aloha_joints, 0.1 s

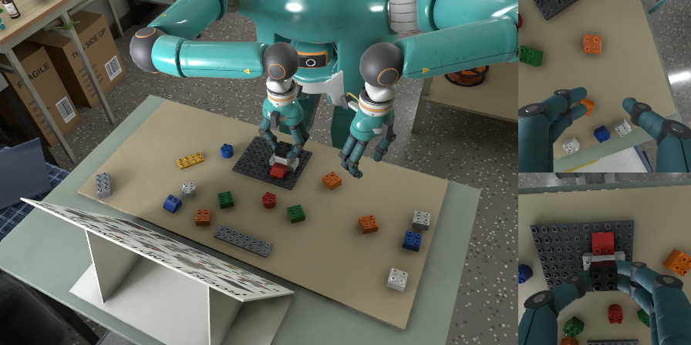R joints 113 35 -70 107 91 -95 11, 406 33 74, 1 -1 -100, 7 100 -1, 23, tips 0 -21 145, 12 20 146, -12 19 146. L joints 127 84 -89 120 107 -84 27, 441 229 127, 0 0 -100, -82 57 0, 44, tips 0 31 146, 12 -30 147, -12 -30 147. Torso joints 380. Base. Camera 1056 305 784, -59 -31 -75, -38 92 -8
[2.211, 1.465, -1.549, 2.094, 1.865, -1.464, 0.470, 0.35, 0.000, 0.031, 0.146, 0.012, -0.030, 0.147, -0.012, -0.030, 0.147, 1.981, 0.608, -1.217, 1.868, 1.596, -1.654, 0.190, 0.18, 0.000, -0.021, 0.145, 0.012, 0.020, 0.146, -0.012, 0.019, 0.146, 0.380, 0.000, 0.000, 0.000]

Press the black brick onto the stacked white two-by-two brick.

[2.210, 1.464, -1.549, 2.092, 1.866, -1.464, 0.468, 0.35, 0.000, 0.031, 0.146, 0.012, -0.030, 0.147, -0.012, -0.030, 0.147, 1.972, 0.605, -1.225, 1.867, 1.585, -1.648, 0.189, 0.07, 0.000, -0.007, 0.141, 0.012, 0.010, 0.144, -0.012, 0.009, 0.143, 0.380, 0.000, 0.000, 0.000]
